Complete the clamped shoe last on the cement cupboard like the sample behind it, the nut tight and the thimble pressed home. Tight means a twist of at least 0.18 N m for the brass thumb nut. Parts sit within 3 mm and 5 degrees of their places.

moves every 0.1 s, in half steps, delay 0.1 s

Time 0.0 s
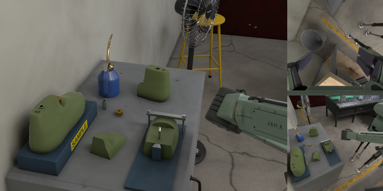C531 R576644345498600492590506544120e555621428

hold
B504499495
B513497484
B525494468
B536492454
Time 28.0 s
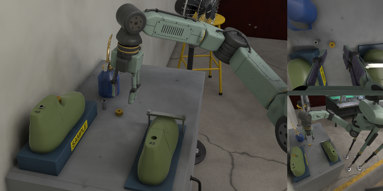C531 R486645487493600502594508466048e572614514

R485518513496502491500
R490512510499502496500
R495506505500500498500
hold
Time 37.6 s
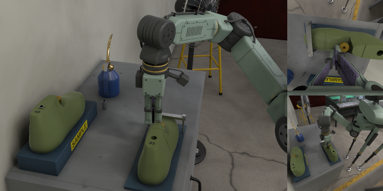C531 R512639444500600501483501402000e572600508

R553500473498530502500e518502510
R535498491498504500500
R508498512498476500500
R458500524498466500500
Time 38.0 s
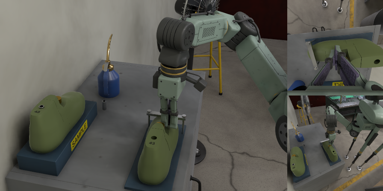C531 R520639442499600501472501404000e575602510

R422502518498466498500
R441502498500478498500
R480500481500494500500
R520498484502514502500
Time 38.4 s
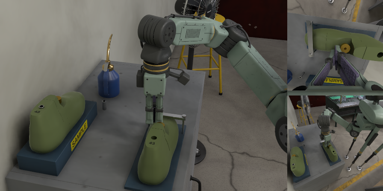C531 R509639445501600500491500400000e566606508

R545498481500528502500
R555500475500536502500e540474506
R549500474498532502500e536474504
R534498493496506499500
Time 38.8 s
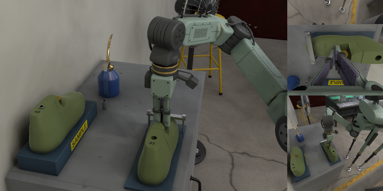C531 R517639443500600502470501405000e574601509

R508498512498476500500
R458498522498464500500
R420500520498466500500
R439502499500478498500
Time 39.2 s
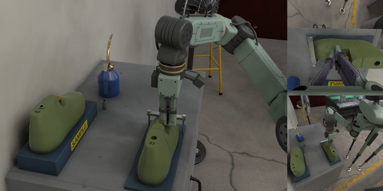C531 R514639445500600499485499401000e569606509

R482502480502496500500
R520498482502514502500e513482499
R545500481500530502500e533476507
R556500475498536500500e537478508
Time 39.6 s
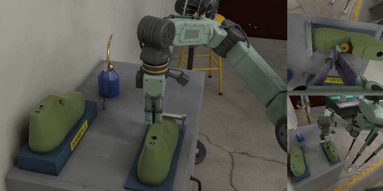C531 R510639444500600501487501401000e567605508

R553500475498532500500e534480505
R537498490496504499500
R510498510498478500500
R458498522498466500500
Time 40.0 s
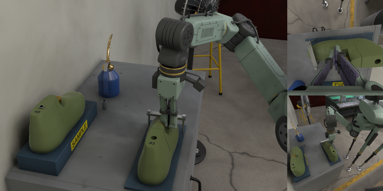C531 R520639442500600500472500404000e574603510

R420500518498466500500
R439502497500478500500
R483500482502496500500
R522498482502514502500e513482499
